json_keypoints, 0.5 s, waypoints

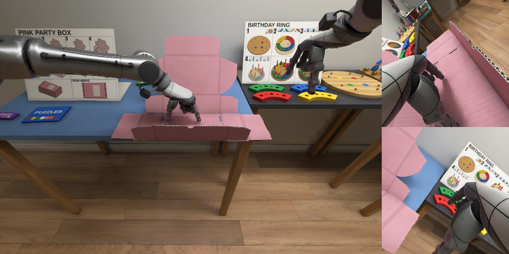R 590 -319 993, 0 0 -100, 100 0 0, 73, tips 9 -10 133, 16 112 134, 7 47 80, -11 43 71. L 613 24 825, 4 -1 -100, -8 100 -1, 66, tips 10 5 134, 16 -107 136, 7 -47 80, -11 -44 71. Base. Head 0 41. Camera 139 -1 1206, 75 0 -66, 0 -100 0
{"right": {"points": [590.3, -319.0, 1113.0, 543.6, -318.8, 993.1, 636.9, -318.7, 993.0], "thumb": [8.8, -10.0, 132.8], "index": [16.0, 112.1, 134.0], "middle": [6.6, 46.9, 80.3], "ring": [-10.9, 43.3, 71.3]}, "left": {"points": [608.2, 25.4, 944.8, 610.0, 67.3, 824.4, 616.5, -18.5, 825.4], "thumb": [9.5, 5.0, 133.8], "index": [16.1, -107.4, 135.6], "middle": [7.1, -47.2, 80.2], "ring": [-10.6, -43.6, 71.0]}, "base": [0.0, 0.0, 0.000], "head": [-0.001, 0.720]}

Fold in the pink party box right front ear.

{"right": {"points": [590.4, -318.9, 1112.7, 543.9, -318.8, 992.7, 636.9, -318.7, 992.7], "thumb": [8.6, -10.1, 132.6], "index": [16.0, 111.9, 133.9], "middle": [6.6, 46.9, 80.4], "ring": [-10.2, 43.3, 71.4]}, "left": {"points": [605.9, 26.8, 943.2, 603.4, 68.6, 822.8, 609.9, -16.9, 823.5], "thumb": [9.5, 4.3, 133.8], "index": [16.0, -106.7, 135.7], "middle": [7.1, -47.2, 80.3], "ring": [-10.6, -43.6, 71.1]}}
